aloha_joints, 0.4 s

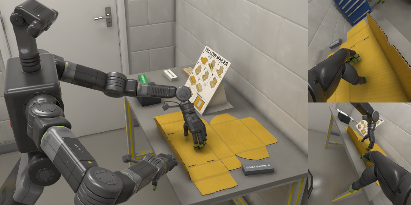R joints 77 74 -108 118 87 -15 -13, 383 -210 871, 7 24 -97, 65 73 22, 96, tips 15 -12 123, 21 106 124, 4 106 125, -13 107 121, -28 104 102. L joints 63 -1 -46 30 72 -67 -66, 597 1 819, -1 2 -100, -19 98 2, 62, tips 15 -9 124, 21 -84 125, 4 -89 125, -12 -85 122, -27 -89 109. Torso joints 326. Base. Camera 80 -1186 1802, 24 82 -51, 95 -30 -3
[1.096, -0.017, -0.800, 0.517, 1.249, -1.164, -1.146, 0.65, 0.015, -0.009, 0.124, 0.021, -0.084, 0.125, 0.004, -0.089, 0.125, -0.012, -0.085, 0.122, -0.027, -0.089, 0.109, 1.339, 1.284, -1.882, 2.051, 1.526, -0.260, -0.220, 1.00, 0.015, -0.012, 0.123, 0.021, 0.106, 0.124, 0.004, 0.106, 0.125, -0.013, 0.107, 0.121, -0.028, 0.104, 0.102, 0.326, 0.000, 0.000, 0.000]

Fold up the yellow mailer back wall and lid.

[1.090, 0.013, -0.817, 0.631, 1.214, -1.187, -1.002, 0.49, 0.015, -0.011, 0.124, 0.022, -0.083, 0.125, 0.004, -0.086, 0.126, -0.012, -0.084, 0.122, -0.028, -0.086, 0.110, 1.129, 1.353, -1.548, 1.923, 2.285, -0.464, -0.920, 1.00, 0.015, -0.012, 0.123, 0.021, 0.106, 0.124, 0.004, 0.106, 0.125, -0.013, 0.107, 0.122, -0.028, 0.105, 0.103, 0.330, 0.000, 0.000, 0.000]
